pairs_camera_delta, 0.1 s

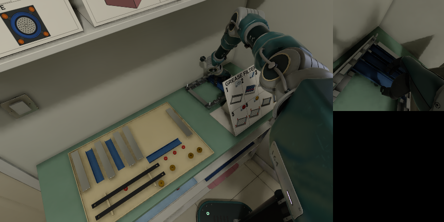R 341 -182 1131, 7 65 76, 83 -45 31, 42, tips 16 19 125, 25 76 126, 7 76 126, -10 43 56, -22 42 51. Base. Camera 1649, -7 -65 -76

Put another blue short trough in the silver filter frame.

position x=-1 y=-7 z=-9 rotation rx=+0.0 ry=-0.1 rz=+0.1 grip=-1 thumb thumb_x=+0 thumb_y=+0 thumb_z=+0 index index_x=-1 index_y=-1 index_z=+0 middle middle_x=+0 middle_y=-1 middle_z=+0 ring ring_x=+0 ring_y=-1 ring_z=+2 little little_x=+0 little_y=-1 little_z=+1 | base forward=+0 left=+0 turn_left=+0.0
